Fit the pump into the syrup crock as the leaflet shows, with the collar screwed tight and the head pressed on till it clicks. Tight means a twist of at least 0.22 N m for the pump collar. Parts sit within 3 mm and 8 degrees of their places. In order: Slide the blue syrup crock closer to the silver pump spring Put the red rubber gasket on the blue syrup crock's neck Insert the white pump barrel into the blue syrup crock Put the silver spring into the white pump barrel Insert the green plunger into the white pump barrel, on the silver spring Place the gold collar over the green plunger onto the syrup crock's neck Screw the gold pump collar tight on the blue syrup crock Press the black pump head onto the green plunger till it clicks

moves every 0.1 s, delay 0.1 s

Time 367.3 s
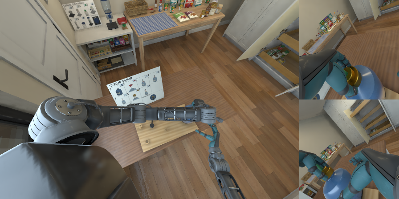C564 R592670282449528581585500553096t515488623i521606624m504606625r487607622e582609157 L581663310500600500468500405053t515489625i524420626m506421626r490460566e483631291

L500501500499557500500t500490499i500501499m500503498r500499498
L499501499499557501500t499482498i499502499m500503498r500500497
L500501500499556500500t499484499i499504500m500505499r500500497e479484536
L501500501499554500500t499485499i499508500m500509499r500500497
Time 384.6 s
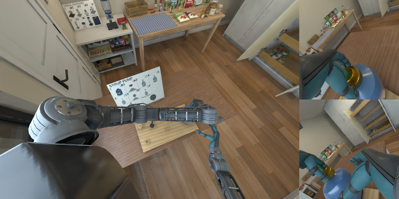C564 R592670282449527582585500553096t515486623i521606624m504607625r487607622e582609157 L580664311500600500484500401070t515496625i524411626m506410625r490460566e485630290

Rt502481486i500519487m500516489r500518488
Rt502485488i500515488m500515488r500519486
Rt501492493i500508492m500511492
Rt498497497m500507495r500507494
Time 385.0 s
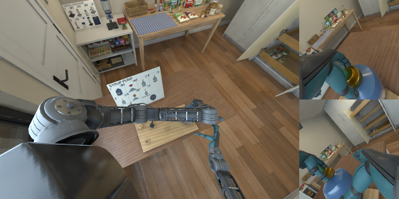C564 R592670282449527582585500553096t516465608i521628610m504626612r487626609e582609157 L581664311500600500484500401070t515496625i524411626m506410625r490460566e485630290

Rt499499499r500503497
Lt500496500i500504500m500505500
L500500500500503500500t500489500i500511500m500512500
L500500500500508500500t500489500i500511500m500512500e495501508
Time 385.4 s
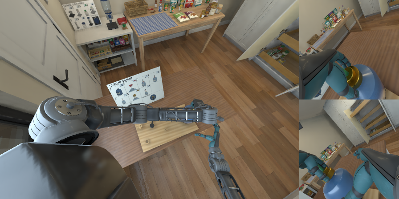C564 R592670282449527582585500553096t515464607i521630607m504630609r487631604e582609157 L581664311500600500484500401066t515494625i524413626m506413625r490460566e485630290

L500501500500524500500t500490500i500511500m500512500
L501501501500542500500t500500499i500500499m500500499
L500501500500552500500t500494499i500502499m500501499r500500499e466503535
L500501500499554500500t500487499i499504500m500503499r500500497
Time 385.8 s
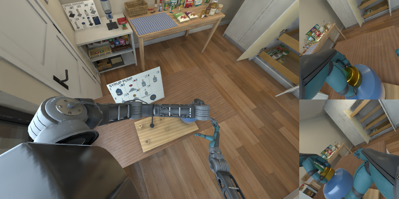C564 R592670282449527581585500553096t515464607i521630607m504631608r487631604e582609157 L581665311500600500443500418054t515490624i524420625m506421625r490460566e478631297

L501500500499554500500t500486499i499506500m500505499
L501500500499554500500t500485499i499509500m500508499r500500497
L501500500499552500500i500510499m500509499r500500497
L501500500498550500500
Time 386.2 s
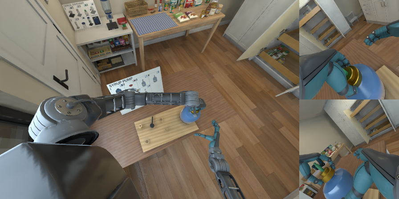C564 R592670282449527582585500553096t515464607i521630607m504631608r487631604e582609157 L581664311499600501402500483051t515487624i524420626m506421625r490460563e467628312

L501501500498550500500t500486499i499508499m500507499r500500497
L500501500498550500500t501488499i499507499r500499497
L500501500499550500500m501505499e530476505
L501501500499550501500t500489499r500499497
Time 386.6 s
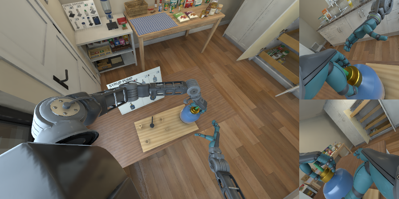C564 R592670282449527582585500553096t515464607i521630607m504631608r487631604e582609157 L582664311500600500415500553051t515487625i524421625m506422626r490459559e471620319

L500500500499543501500t500494500i500504500m500503500r500500499
L500500500499526500500t499499500i500501500m499501500r500501501
L499500500500501500500t499502500i500498500m499498500
L499501501500473501500t499504500i500496500m500496500
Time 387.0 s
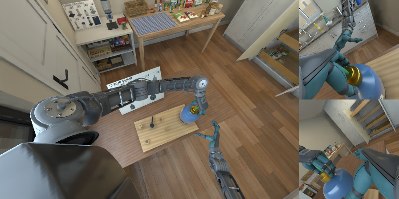C564 R592670282449527582585500553096t515464607i521630607m504631608r487631604e581609157 L582665310501600500450500587053t516489625i524420626m506421626r490459558e485611317

L499501500500455501500t500510500i499490500m500488500r500500502e462532499
L499500499500449500500t500511500i499487500m500486500r500500505e464542482
R500502502 L500500500501448499500t500507499m500490499r500500505e471538477
R499509511 L500499501501448499500i500497499m501496499r500500505
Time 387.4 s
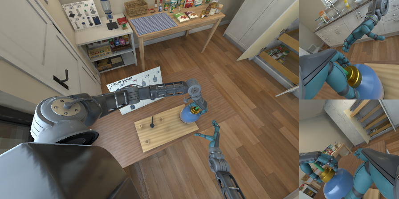C564 R592670282449528581585500553096t515464607i521630607m504631608r487631604e582609157 L581665311499600500409500540076t515499625i523408626m506408626r490460562e473622315

R497516522501500501500 L500498501501448499500t500497500i500504500m501503500r500500503
R495522530502500501500 L500499500501446500500
R495527534502500501500 L500500499501444500500t500493500i500501500m500503500
R490525536 L500499499501444500500t500499500i500501500
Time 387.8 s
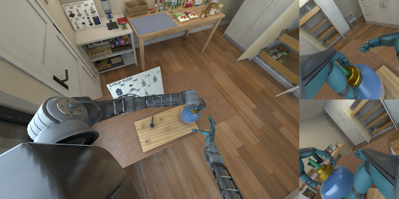C564 R590677292448525582585500553096t515464607i521630607m504631608r487631604e580613168 L581665311500600499407499464072t515497625i523410626m507409626r490460566e468632306

R485519537 L500499499501443500500t500496500i500502500m500502500e527500470
R484514532 L500500499501443500500t500502500i500501500m500501500e534488483
R486509526500501500500 L500499500502446500500m499500500
R491505515 L500499500502464501500m500499500
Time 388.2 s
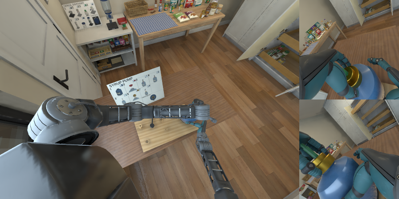C564 R584685306448524582584500554096t515464607i521630607m504631608r487631604e571619186 L581665311501600499463499407068t515494624i523411625m506411625r490460566e478633294

L500499497501485501500
R499500503t499500500
hold
hold
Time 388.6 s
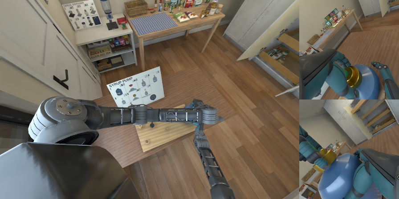C564 R583686308448524582585500553096t516463607i521630607m504631608r487631604e569620190 L581665311500600500485500401070t515496624i523410625m506410625r490460566e485630289

Rt498501500
L500500501
Rt499501499 L500500502
R500499502
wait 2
R501500503t500501501i500489509m500489509r500489509
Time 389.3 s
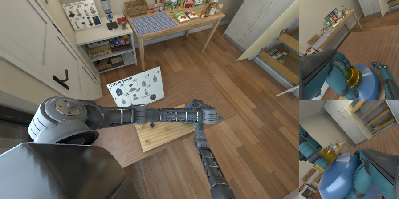C564 R583686308448524582585500553096t514463605i521630607m504631608r487631604e569620190 L581665311500600500485500401070t515496624i523410625m506410625r490460566e485630289

R501501503i500488510m500487510r500488510
Ri500487510m500487510r500489509
Rt500501501i500487508m500487508r500489508
Rt499501501i500487508m500487507r500488507
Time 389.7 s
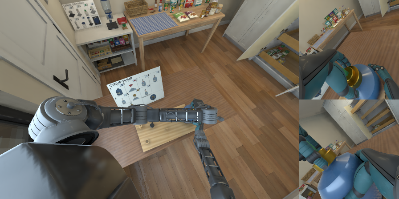C564 R583686309448525582585500553096t516463605i521617618m504617619r487619614e568620190 L581665311500600500485500401070t515496624i523410625m506410625r490460566e485630289

Ri500490506m500487505r500488506
Rt499506505i500496501m500499499r500496502 Lt500495500i500505500m500505500
Ri500495501m500502498r500501500
Ri499494502r500501500 Lt500495500i500505500m500505500
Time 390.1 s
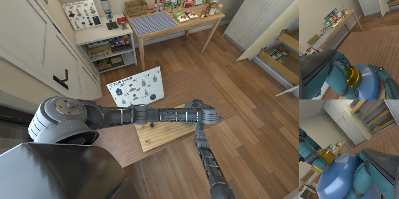C564 R584686308449524583585500552096t516463606i521615620m504611623r487609621e568620190 L581665311500600500485500401066t515494624i523413625m506413625r490460566e485630289

Ri499494502m500499500r500499500 Lt500496500i500505500m500505500
Lt500496500i500505500m500505500
Lt500496500i500505500m500505500
Lt500496500i501500500m500502500
Lt500495500i500502500m500503500
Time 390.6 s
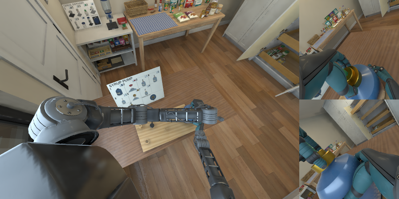C564 R584686308449524582585500553096t515463606i521615620m504611622r487608620e568620190 L581665311500600500485500401055t515488624i524418625m506419626r490460566e485630289

Lt501482498i499509499m500509498r500500498
Rt501505503i499494501 Lt502471494i499516498m500515496r500500497
L500500501500503500500t502468492i499517497m499517495e497500506
L500500501500520500500t502467492i498519497m499518495r500500497
Rt499504502i500498500 L501500502500537500500r500500497
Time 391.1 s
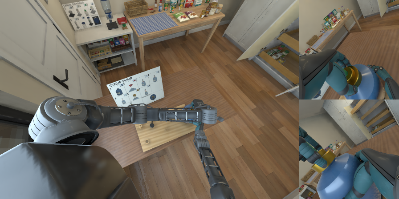C564 R583686309449524582585500553096t517464607i521612620m504612622r487609620e568620190 L581665311500600500480500402051t515485624i524420625m506420625r490460563e485630290

L501500502500545500500e469503533
Rt499504503i500498501 L501500501499547500500r500499497
L500500502499544500500e475494534
L500500501499538500500
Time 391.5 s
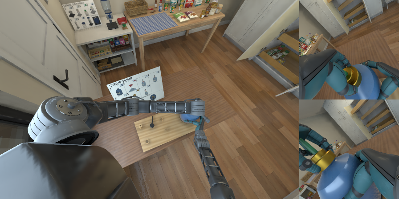C564 R583686309449525582585500553096t515463606i521613620m504612622r487609620e568620190 L581665311500600500424500435050t515486625i523421625m505421625r490459559e473631302

R499499503 L501500501500523499500t502466491i499517497r500499498
hold
hold
Rt501504502 Lr500499499
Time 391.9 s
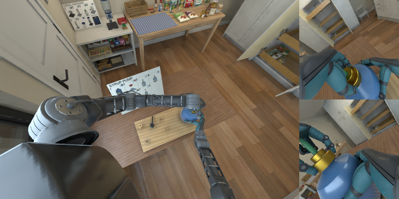C564 R583686309449524582585500553096t515463606i521613620m504612622r487609620e568620190 L581664311500600501409501458050t515486624i524421625m505421625r490458557e468629310

L501500501500502500500
L501500501500513500500
L501500501499526500500
L501500501499532500500
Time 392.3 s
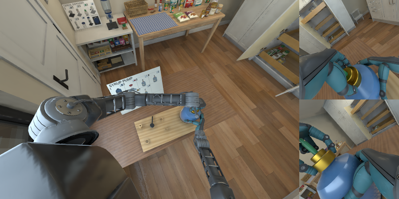C564 R583686309449524582585500553096t516463606i521613620m504612622r487609620e568620190 L581665311500600500405500470050t515486624i524421625m505421625r490457556e468628311

L501500501500532500500
L501500500500531500500
L501500500499528500500
L501500500499517500500
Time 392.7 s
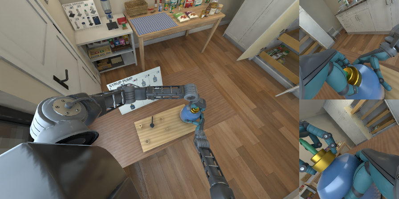C564 R583686309449524582585500553096t516463606i521613620m504612622r487610620e568620190 L581665311500600501401500516050t517487624i524421625m505422625r490457556e467623317

hold
L501500499500502500500t496466491m502515496
hold
hold
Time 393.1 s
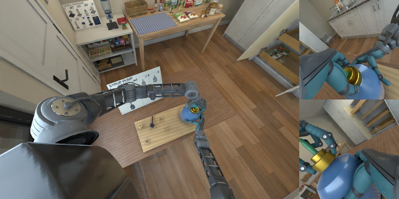C564 R583686309449524583585500553096t516463606i521613620m504612622r487610620e568620190 L581664312500600501403500525050t519487624i524422625m505422625r490457556e469622319

L501500499499512500500
L501500499499522500500t495466491
L501500500500517500500
Rt499503502i501498501m500497501r500497501 L501500499500508500500t493466491
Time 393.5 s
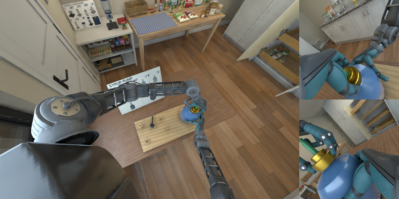C564 R583686309449524583585500552096t516463606i521613620m504613622r487610620e568620190 L581665312500600500408500539049t520486624i524422625m506422625r490457556e470620319

hold
Lt491466491
L501500499500502500500
L501500499500509500500t490466491
L501500499500515500500
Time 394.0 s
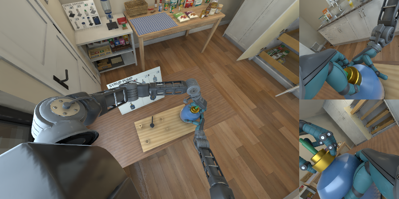C564 R583686309449525583585500552096t516463606i521613620m504612622r487610620e568621190 L581665311500600500410500545049t521486624i523422625m506422625r490457556e471619319

L501500500500512500500t488466491i499515498
L501500499499506500500
Rt500501501i500498501
L501500499
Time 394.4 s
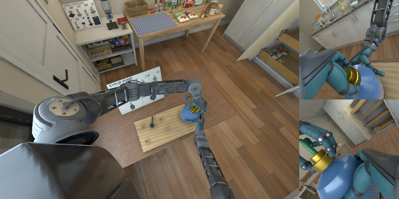C564 R584686309450525583585500552096t516465607i521613620m504612622r487609620e568621190 L581665312500600500417500556049t520487624i523423625m506422625r490457556e473618319

Lt496475495i499510498m501511498
Lt496491499i500503499m501504499
Lt500501500i500499500m500499500
Rm500496501 Lt499503500i500497500m500497500
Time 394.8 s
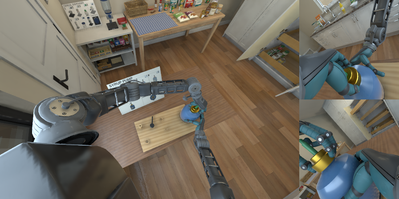C564 R584686309450525583585500552096t515465607i521613620m504612622r487609620e568621190 L582664312500600500417500556050t520488624i523423625m506422625r490457556e474618319

Lt499504500i500494500m500495500
Ri499498501 L500500500t497514499i500484500m500483500r500502504
Lt495515499i500485500m500486500r500503506
Lt496509500r500502507
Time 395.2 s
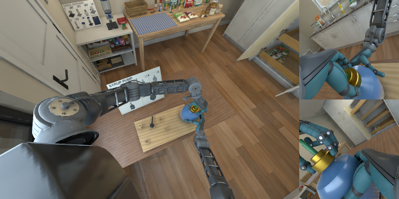C564 R584686309449525583585500552096t515465607i521613620m504612622r487609620e568621190 L582664311500600500418501557065t519495625i523415625m506415625r490458557e474618319

Lt497501500r500501505
Rt501502501 Lt499497500r500500504
Rt500501501m500497501r500498501 L499498500
Ri500499500m500499500r500499500 L499486501
